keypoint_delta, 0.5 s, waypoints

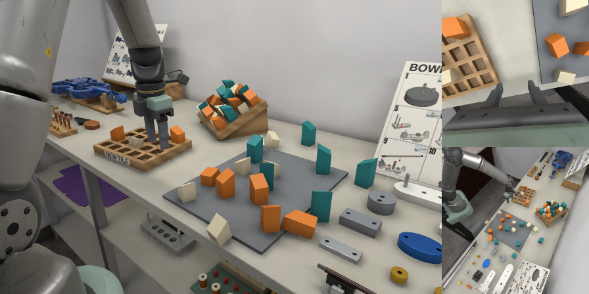R -172 299 722, 0 100 0, 64 0 -77, 54. Base. Camera 406, -2 41 91, 100 4 0

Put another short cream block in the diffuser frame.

R579538380511501507489500492 B500500500
